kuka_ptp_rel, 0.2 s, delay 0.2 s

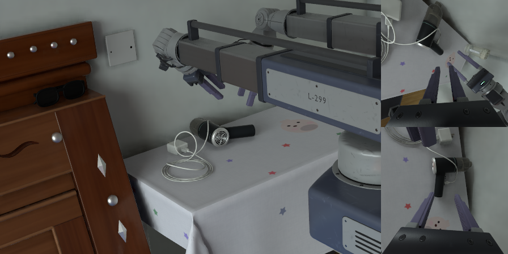R joints 2 135 135 13 -74 101, 786 -141 128, 28 20 -94, 94 -27 22, 52. L joints -3 131 151 43 -81 -151, 760 -31 181, 12 -69 -72, 45 -61 65, 22. Torso joints 562. Camera -533 888 678, 79 -50 -35, -56 -82 -10

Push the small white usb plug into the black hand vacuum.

END
